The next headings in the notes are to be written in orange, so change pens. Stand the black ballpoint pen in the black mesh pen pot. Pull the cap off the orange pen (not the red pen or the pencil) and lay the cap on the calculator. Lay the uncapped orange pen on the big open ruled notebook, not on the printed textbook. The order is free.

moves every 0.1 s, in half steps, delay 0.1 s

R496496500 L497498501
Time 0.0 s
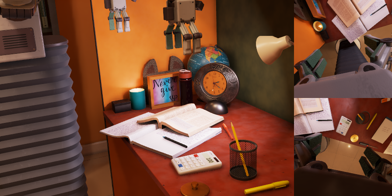C517 R521547512499600500532500405112e433475463 L468540627500600500533500406112e400428680

hold
R496498500
R495498497500498500500 L496496502
R494500494500496500500
R494502491500494500500
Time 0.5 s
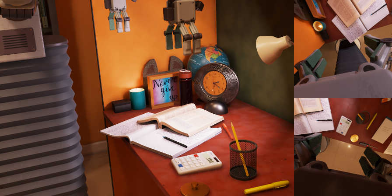C517 R521547512499600500532500405112e433476462 L468540627500600500533500406112e401428680

R495504490501492498500
R494506487501490498500
R492510486500488500500
R493512484500486500500
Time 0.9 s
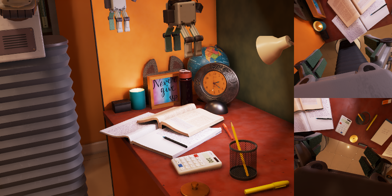C517 R520549509500600501537501407112e432479461 L468540627500600500533500406112e400428680

R493512484502484501500
R490516485502482501500
R489518487501480498500
R490520489503478499500e494528491
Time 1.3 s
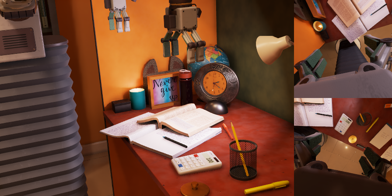C517 R520552506499600502548502412112e431482459 L468540627500600500533500406112e400428680

R491522492502476501500e498538492
R491526495502474501500e504546493
R491528499503472499500e500544493
R493528503503470499500e505546496
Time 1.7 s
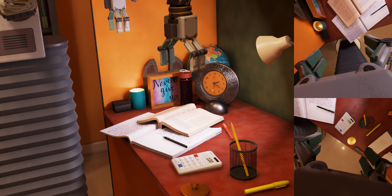C517 R519558504498600504562504422112e429487458 L468540627500600500533500406112e400428680

R492530509503468499500e507552497
R494528513503466499500e508552498
R493528519503464499500e512550500
R495530523503464499500
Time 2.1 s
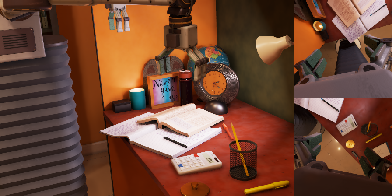C517 R518565506497600506579506439112e430495457 L468540627500600500533500406112e400428680

R498528527503464499500
R500526531501462498500e521550508
R500526535501460498500e522542511
R502522539502458497500
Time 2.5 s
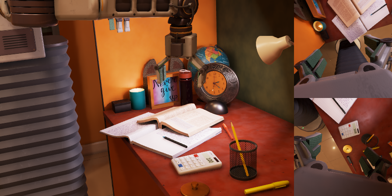C517 R518572511496600507592507462112e432504458 L468540627500600500533500406112e400428680

R501520540502460497500
R502518543500460496500e526532516
R503516544499460497500e528530519
R505512545499458497500e531528521
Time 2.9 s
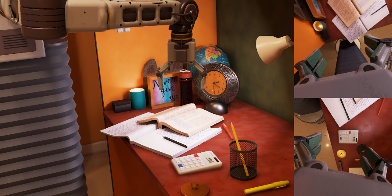C517 R519577519496600507599505490112e437510460 L468540627500600500533500406112e400428680

R505510545499460497500e528520519
R503510542499464495500e525520517
R503504542499466495500e525520520
R502502539498468496500e527516521
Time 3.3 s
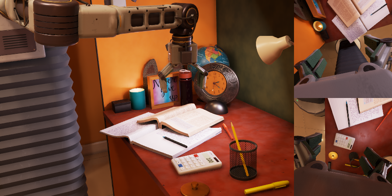C517 R521580528496600505598503519112e442514464 L468540627500600500533500406112e400428680

R504500535498470496500e527510521
R504500533498472496500e524510519
R502500532498474496500e522508518
R502498527498476496500e520508517
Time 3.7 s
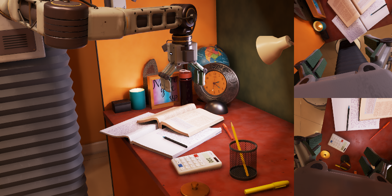C517 R522581535498600503591501541112e447517468 L468540627500600500533500406112e400428680

R502498524498480496500e518508516
R502496520498484499500e517506515
R500496516498486499500e515506514
R499496513499490497500e509502508
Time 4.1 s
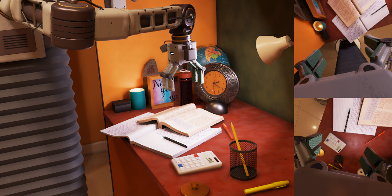C517 R523581540499600501584500554112e450517470 L468540627500600500533500406112e400428680

R497498510499494497500
hold
R499496502500498500500
hold
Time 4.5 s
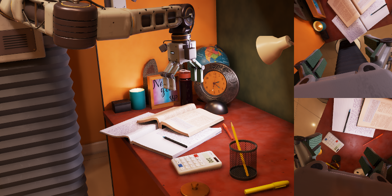C517 R523581542500600500581500559112e451517471 L468540627500600500533500406112e400428680

hold
hold
hold
hold
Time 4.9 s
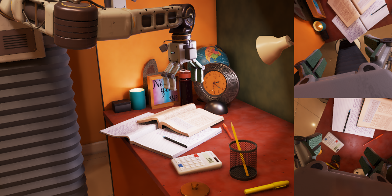C517 R523581542500600500581500559112e451518471 L468540627500600500533500406112e400428680

R495494501
R493492503
hold
hold
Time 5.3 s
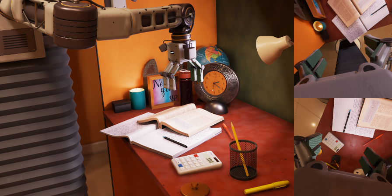C517 R523581542500600500581500559112e451517471 L468540627500600500533500406112e400428680

R497496501
hold
R497500501 L497500501
R497508501e504514505 L497510501e505514499
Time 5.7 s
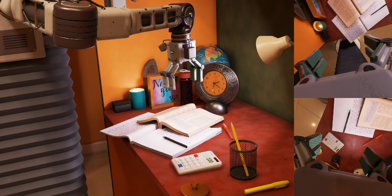C517 R523581542500600500581500559112e451517471 L468540627500600500533500406112e400428680

R497520501e504528505 L496522502e505528499
R497534501e504542505 L496536502e504542500
R497542501e504548505 L497542501e507548500
R497552501e504550505 L497552501e510552499
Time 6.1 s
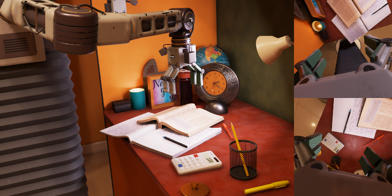C517 R523585542500600500581500559112e451522471 L468545627500600500533500406112e401433680

R497550501e504550505 L496550502e510550499
R497540501e504546505 L496542502e505546499
R496534502e504544505 L499534502e503544499
R496536502e504544505 L497536501e504546500
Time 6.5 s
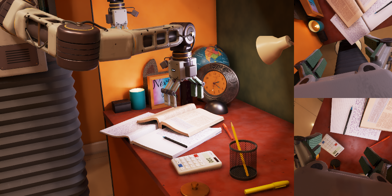C517 R523596542500600500581500559112e451532471 L468556627500600500533500406112e401442680

R497540501e504546505 L496540502e506546501
R499536502e504544505 L496538502e504544500
R497536501e504544505 L499538502e505544499
R497536501e504544505 L497538501e505544499
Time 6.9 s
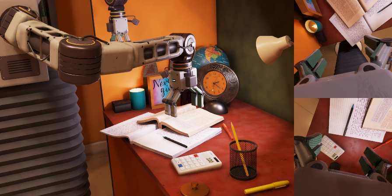C517 R523605542500600500581500559112e451540471 L468565627500600500533500406112e401451680

R497536501e502544504 L497538501e505544499
R497536501e504544505 L497538501e504544500
R497538501e504544505 L497536501e504544500
R497536501e504542505 L496536502e504544500
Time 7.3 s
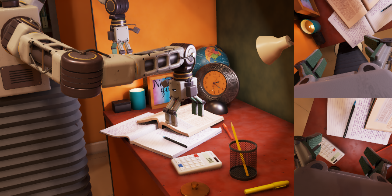C517 R523613542500600500581500559112e451549471 L468573627500600500533500406112e401460680

R497536501e504542505 L496536502e504544500
R497530501e503542502 L497532501e503544499
R497522501e505538503 L497522501e500538500
L499508502e500522500
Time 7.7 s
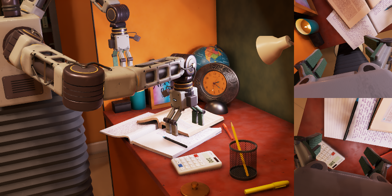C517 R523622542500600500581500559112e451557471 L468581627500600500533500406112e401468680

hold
L497498501
hold
hold
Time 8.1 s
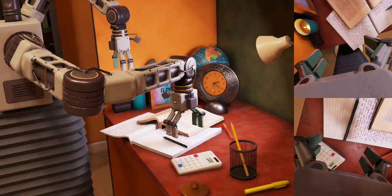C517 R523623542500600500581500559112e451560471 L468582627500600500533500406112e400471680

R499506502500500500487
R498510503500500500468
R498514503
R500516504500500500465
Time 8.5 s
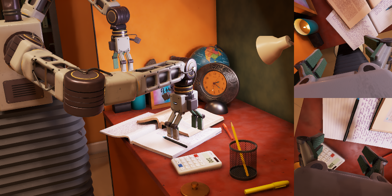C517 R523624542500600500581500559096e451560471 L468583627500600500533500406112e400471680

R500518504
R500520504500500500472
R498522503
R498524503498498499482
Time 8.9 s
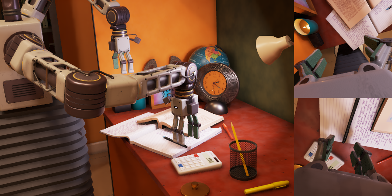C517 R523628543500600500581500559053e452562472 L468583627500600500533500406112e400471680

R498524503
R500526504
R499524502
R497518501
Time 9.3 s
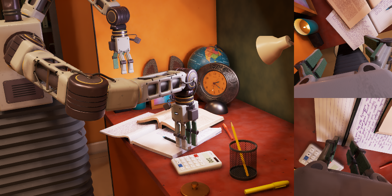C517 R523634544500600500580500560035e452564473 L468583627500600500533500406112e400471680

hold
hold
hold
R498506499500500500495
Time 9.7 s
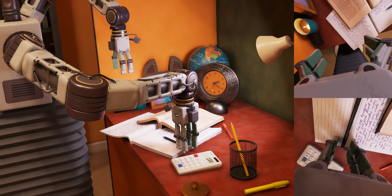C517 R524635544500600500580500560035e452564474 L468583627500600500533500406112e401471680

R498500499501500498490
R498498499499502497490
R498498499499502497474
hold
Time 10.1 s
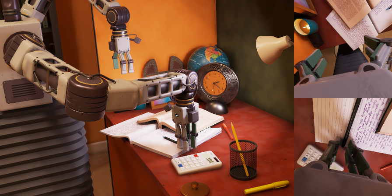C517 R524635544500600500580500560025e452564473 L468583627500600500533500406112e401471680

hold
hold
hold
R498486499497498498500
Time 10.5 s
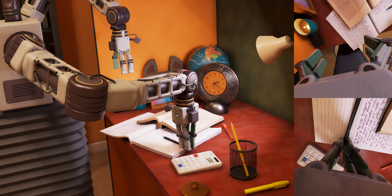C517 R524635543500600500581500559010e452564473 L468583627500600500533500406112e400471680

R499470495494498494500
R499440486488498486500
R502416473482496480500
R511402462476496474500
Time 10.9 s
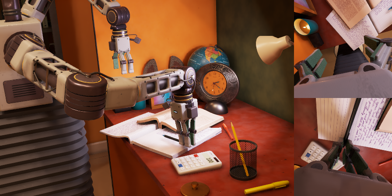C517 R524630542505600496580499560010e451562472 L468583627500600500533500406112e400471680

R521402450474496473500
R529410441473494472500
R536418433473494472500
R544426428473496472500
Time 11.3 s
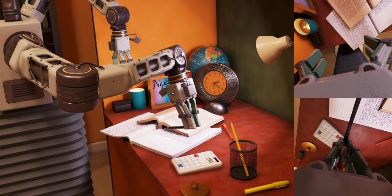C517 R528610532525595479577494564010e447555467 L468583627500600500533500406112e400471680

R547432423473496472500
R550440422471494471500
R552446422472494469500
R552454422472494469500
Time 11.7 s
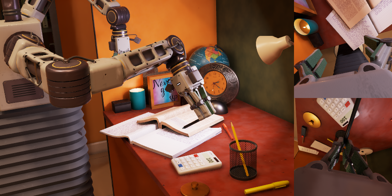C517 R538596516544582463573492568010e443551464 L468583627500600500533500406112e401471680

R552458422474494470500
R549462427474494470500
R547466430472494469500
R543470437472494469500
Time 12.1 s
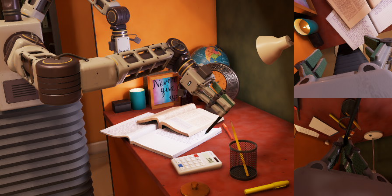C517 R550588500561563451568490573010e438548461 L468583627500600500533500406112e401471680

R538472446474494470500
R530474455474494470500
R522478464474494470500
R511482478479496478500
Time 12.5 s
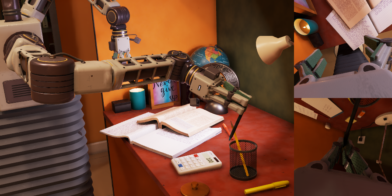C517 R558582487574538444563491577010e435547459 L468583627500600500533500406112e400471680

R503488490488498486500
R499492497495498492500
hold
R496496502
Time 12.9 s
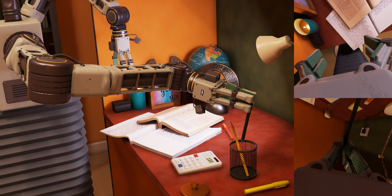C517 R560580484579523443560492580010e434547459 L468583627500600500533500406112e400471680

hold
hold
hold
R498518508
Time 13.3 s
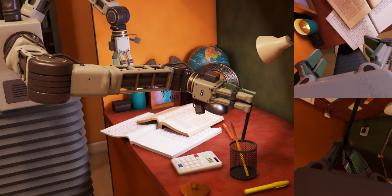C517 R560580484579523443560492580010e434547459 L468583627500600500533500406112e400471680

R495544516
R490570520
R488582520
R486580519
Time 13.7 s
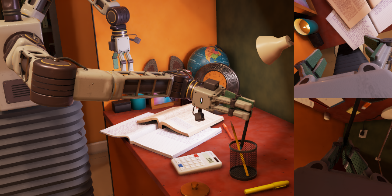C517 R560589487579523443560492580010e436550460 L468583627500600500533500406112e401471680

R488566516e523524516
R490548513e519518514
R494532510e516516512
R494522506e511512509
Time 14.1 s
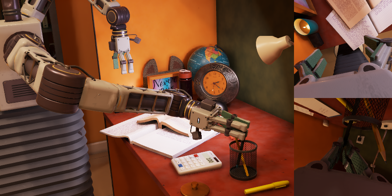C517 R558604490579522443560492580010e439554462 L468583627500600500533500406112e401471680

R495512504500500500514
R496502502500500500512
hold
R497496501
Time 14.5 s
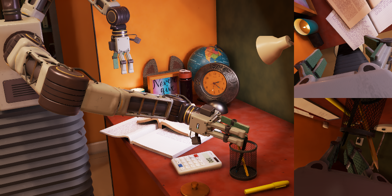C517 R557608491579523443560492580022e440556463 L468583627500600500533500406112e401470680

hold
hold
R492484505
R488466509
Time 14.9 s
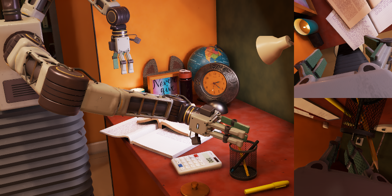C517 R557608491579523443560492580022e440556463 L468583627500600500533500406112e401470680

R478438517
R469418521
R467416527505504503500
R471430532512508507500
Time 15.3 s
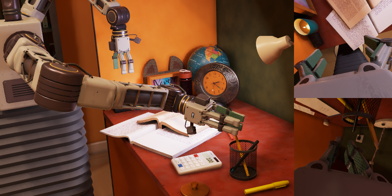C517 R553597494579523443560492580022e437552461 L468583627500600500533500406112e401470680

R484456537520512512500
R497478543526516516500
R510492553530520516500
R517498560532520517505
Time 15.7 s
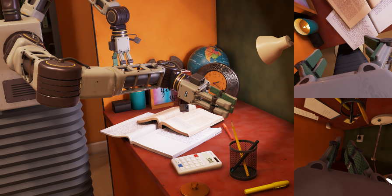C517 R550588501572537441567487573022e440551462 L468583627500600500533500406112e401470680

R524504568532520517500
R527508575529518518506e574530566
R529514583529518518500
R531518587530518516505
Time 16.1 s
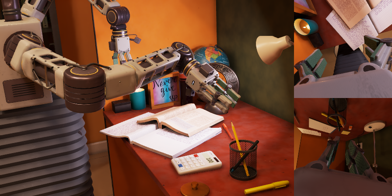C517 R555589514557558442578481559029e454558473 L468583627500600500533500406112e401470680

R534524594532518517500
R535528596530518516506
R534532598530518516500
R532536601530518516506
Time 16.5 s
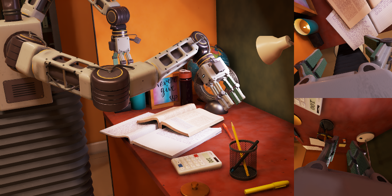C517 R563595533541576450588481543040e468564491 L468583627500600500533500406112e400470680

R529538602531516514500
R525542602531516514505
R520544601531518514500
R515548603530518516500
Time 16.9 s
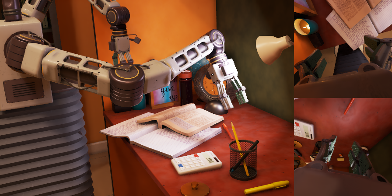C517 R569604555525590465595484527050e477567512 L468583627500600500533500406112e400470680

R509550601531518514500
R501552599529516513500
R490556597531518514500
R483556590529518513504
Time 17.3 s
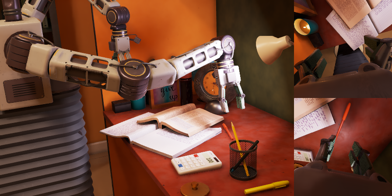C517 R571615576510598483599492511050e480569532 L468583627500600500533500406112e400470680

R481544566523514509500
R484526542516508505500
R490510517508504502497
hold
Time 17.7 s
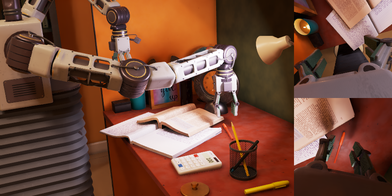C517 R568625591500600499600500501054e480571542 L468583627500600500533500406112e400470680

hold
hold
hold
hold
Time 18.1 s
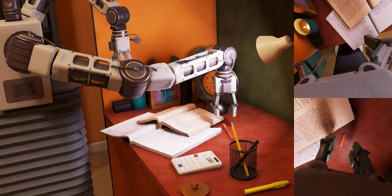C517 R568626591500600500600500500052e479571542 L468583627500600500533500406112e400470680

hold
hold
hold
hold
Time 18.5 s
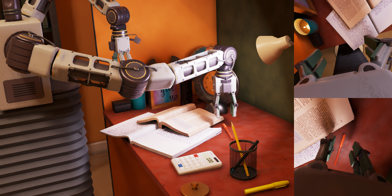C517 R568626591500600500600500500052e479571542 L468583627500600500533500406112e400470680

R496502502500498500474
R496510507
R496520507
R496528502
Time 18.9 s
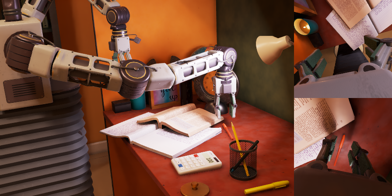C517 R568627592500600500600500501037e479571543 L468583627500600500533500406112e400470680

R496534500
R496532500
R497526501
R497520501
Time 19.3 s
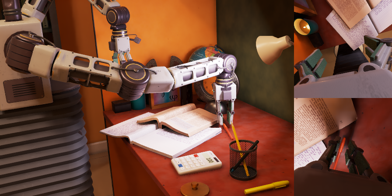C517 R568635592499600500600501501026e479573545 L468583627500600500533500406112e400470680

R496516500
R496510500
R497504501
hold
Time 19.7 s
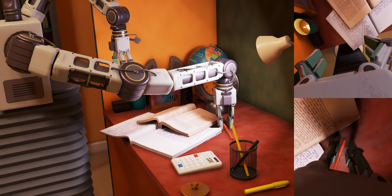C517 R568639592500600500600500501026e478574546 L468583627500600500533500406112e400470680

hold
hold
R493498503
R491494504501500498474
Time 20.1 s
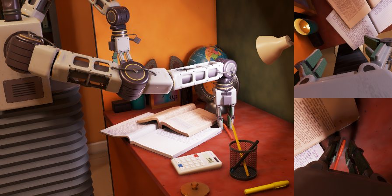C517 R568639592499600500600501501026e478574547 L468583627500600500533500406112e401470680

hold
hold
hold
R497494501
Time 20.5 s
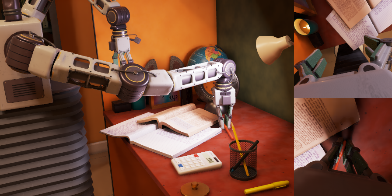C517 R567639593500600500600500501011e478575545 L468583627500600500533500406112e401470680

R499488497
R501480494500502500500
R503466488500510500500
R503454480500520500500
